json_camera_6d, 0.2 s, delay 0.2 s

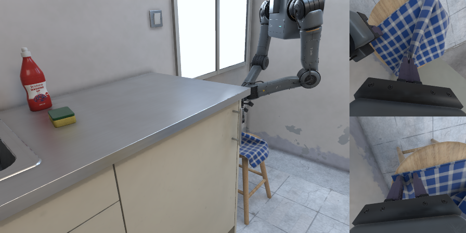R 406 102 1630, 7 92 38, 70 23 -68, 30. L 372 62 1473, 7 92 38, 10 37 -92, 3. Base. Camera 1203, -7 -92 -38
{"right": {"position": [0.406, 0.102, 1.630], "rotation": [0.713, -0.309, 0.630, 0.698, 0.228, -0.679], "gripper": 0.030}, "left": {"position": [0.372, 0.062, 1.473], "rotation": [0.993, -0.098, 0.063, 0.095, 0.375, -0.922], "gripper": 0.003}, "base": [0.000, 0.000, 0.000]}

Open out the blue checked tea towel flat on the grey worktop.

{"right": {"position": [0.408, 0.105, 1.632], "rotation": [0.713, -0.308, 0.630, 0.697, 0.221, -0.682], "gripper": 0.010}, "left": {"position": [0.372, 0.062, 1.473], "rotation": [0.993, -0.098, 0.062, 0.095, 0.375, -0.922], "gripper": 0.006}, "base": [0.000, 0.000, 0.000]}
